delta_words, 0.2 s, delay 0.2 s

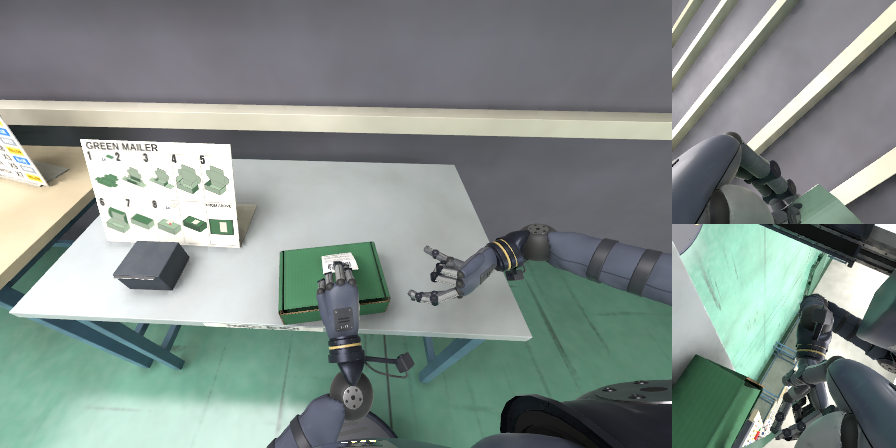R 189 480 291, -83 34 44, -43 11 -90, 96, tips 15 -12 123, 24 106 124, 6 107 125, -10 40 66, -22 39 59. L 11 473 290, -13 34 93, 5 94 -34, 0, tips 15 -42 124, 23 -52 125, 6 -51 125, -10 -43 56, -22 -41 51. Base. Head -10 48. Camera 626, 0 74 67, 100 0 0

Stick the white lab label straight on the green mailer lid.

R right 0t500500500i500500500m500499500r500500500l500500500 L left 1 down 5 away 9t504476489i498512495m499506498r500501500l500500500 B500500500 E500500
